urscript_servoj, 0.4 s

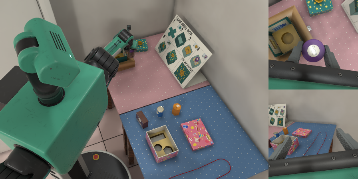R joints 0 27 -19 115 -84 44 -70, 487 -71 1025, 36 93 -7, 93 -35 7, 110. L joints -36 8 83 111 25 -84 29, -39 756 928, -6 47 -88, 99 12 -1, 49. Torso joints 768. Base. Camera 450 -273 2010, -25 55 -80, 91 41 0
servoj([-0.0054, 0.4783, -0.3300, 2.0103, -1.4695, 0.7764, -1.2171]) # right
rq_move(0) # right
servoj([-0.6251, 0.1467, 1.4428, 1.9300, 0.4312, -1.4733, 0.5012]) # left
rq_move(141) # left
set_torso([0.768])
set_base([0.000, 0.000, 0.0000])

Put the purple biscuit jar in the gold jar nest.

servoj([-0.7678, 0.1111, 1.5051, 1.8408, 0.7318, -1.3086, 0.1296]) # left
rq_move(162) # left
set_base([0.000, 0.000, 0.0002])
